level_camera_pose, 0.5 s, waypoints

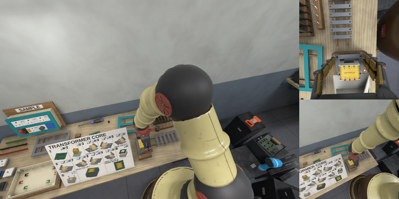R -15 822 331, 10 100 3, 25 0 -97, 95. Base. Camera 1668, 0 75 66, 100 0 0
R496706333510600503525500403095 B500500500

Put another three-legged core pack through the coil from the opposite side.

R495705332509600502525500403091
